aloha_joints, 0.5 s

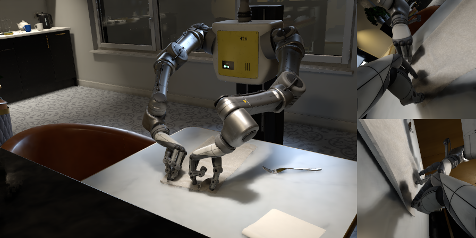R joints 92 2 -124 27 -152 -26 -130, 829 158 16, 63 22 -74, -13 97 18, 0, tips 18 47 134, 18 57 136, 7 49 68, -11 47 60. L joints 62 35 -31 45 89 -76 -79, 810 276 18, 18 -4 -98, -12 99 -6, 28, tips 14 -20 134, 17 -81 136, 7 -47 80, -11 -44 72. Torso joints 602. Camera 1631 878 588, -72 -61 -33, -62 78 -6
[1.082, 0.605, -0.545, 0.782, 1.559, -1.329, -1.372, 0.27, 0.014, -0.020, 0.134, 0.017, -0.081, 0.136, 0.007, -0.047, 0.080, -0.011, -0.044, 0.072, 1.614, 0.038, -2.165, 0.466, -2.656, -0.450, -2.270, 0.00, 0.018, 0.047, 0.134, 0.018, 0.057, 0.136, 0.007, 0.049, 0.068, -0.011, 0.047, 0.060, 0.602]

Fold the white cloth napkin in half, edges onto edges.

[1.085, 0.611, -0.540, 0.764, 1.564, -1.338, -1.391, 0.26, 0.014, -0.021, 0.134, 0.016, -0.081, 0.136, 0.006, -0.048, 0.080, -0.011, -0.044, 0.072, 1.602, 0.026, -2.167, 0.443, -2.663, -0.463, -2.261, 0.00, 0.021, 0.074, 0.121, 0.024, 0.028, 0.121, 0.007, 0.048, 0.068, -0.011, 0.047, 0.060, 0.602]
